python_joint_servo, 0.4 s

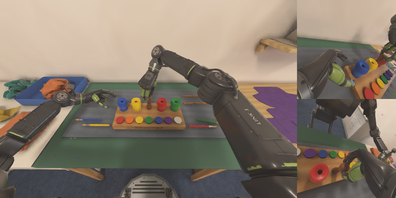R joints 91 4 -85 43 125 -103 -101, 505 -2 149, -1 2 -100, -82 57 2, 27, tips 15 26 124, 24 68 125, 6 68 125, -10 42 56, -22 42 51. L joints 36 58 -37 87 121 -50 6, 518 230 99, -16 -86 -49, -98 18 1, 79, tips 15 1 125, 24 -93 126, 6 -93 126, -10 -40 66, -21 -39 60. Torso joints 360. Base. Head 0 45. Camera 105 2 531, 71 0 -71, 0 -100 0
right.servo_j([1.588, 0.071, -1.487, 0.746, 2.177, -1.796, -1.770])
right.gripper.move(0.027)
right.move_thumb(0.015, 0.026, 0.124)
right.move_index(0.024, 0.068, 0.125)
right.move_middle(0.006, 0.068, 0.125)
right.move_ring(-0.010, 0.042, 0.056)
right.move_little(-0.022, 0.042, 0.051)
left.servo_j([0.635, 1.013, -0.646, 1.512, 2.111, -0.872, 0.110])
left.gripper.move(0.079)
left.move_thumb(0.015, 0.001, 0.125)
left.move_index(0.024, -0.093, 0.126)
left.move_middle(0.006, -0.093, 0.126)
left.move_ring(-0.010, -0.040, 0.066)
left.move_little(-0.021, -0.039, 0.060)
torso.move(0.360)
base.move(0.000, 0.000, 0.000)
head.move(0.000, 0.785)

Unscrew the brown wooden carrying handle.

right.servo_j([1.595, -0.019, -1.498, 0.614, 2.136, -1.918, -1.953])
right.gripper.move(0.012)
right.move_thumb(0.016, 0.037, 0.121)
right.move_index(0.023, 0.064, 0.124)
right.move_middle(0.007, 0.064, 0.123)
right.move_ring(-0.011, 0.042, 0.057)
right.move_little(-0.021, 0.041, 0.052)
left.servo_j([0.636, 1.014, -0.647, 1.515, 2.110, -0.871, 0.112])
left.move_middle(0.006, -0.094, 0.126)
